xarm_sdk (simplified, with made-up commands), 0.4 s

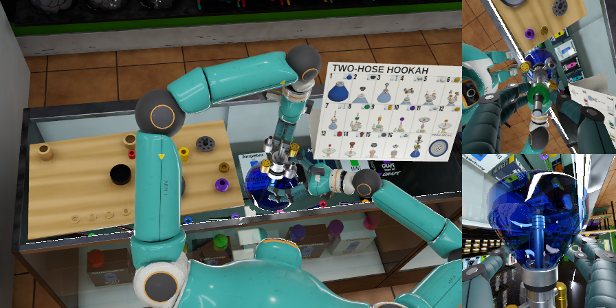R 409 31 87, 9 91 -42, -100 9 -2, 89, tips 0 -52 147, 12 61 148, -12 48 147. L 411 47 279, -3 -3 -100, 99 -14 -3, 28, tips 0 23 145, 12 -20 147, -12 -23 146. Base. Camera -257 95 1190, 54 6 -84, 22 -97 7
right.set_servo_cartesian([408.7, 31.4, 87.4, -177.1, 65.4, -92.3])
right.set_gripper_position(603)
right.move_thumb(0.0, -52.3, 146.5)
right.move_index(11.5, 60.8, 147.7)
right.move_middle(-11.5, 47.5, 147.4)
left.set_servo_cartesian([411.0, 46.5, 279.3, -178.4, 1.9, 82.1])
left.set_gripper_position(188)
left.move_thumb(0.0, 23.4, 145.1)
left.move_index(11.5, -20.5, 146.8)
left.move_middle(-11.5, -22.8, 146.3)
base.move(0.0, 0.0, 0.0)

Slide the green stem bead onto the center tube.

right.set_servo_cartesian([407.4, 32.5, 78.1, -178.2, 64.7, -92.9])
right.set_gripper_position(503)
right.move_thumb(0.0, -34.7, 146.4)
right.move_index(11.5, 47.5, 149.7)
right.move_middle(-11.5, 34.8, 146.7)
left.set_servo_cartesian([412.0, 48.6, 248.5, -178.4, 16.7, 82.1])
left.set_gripper_position(87)
left.move_thumb(0.0, 15.8, 142.7)
left.move_index(11.5, -15.0, 144.5)
left.move_middle(-11.5, -16.1, 144.4)
base.move(-0.2, 0.0, 0.0)
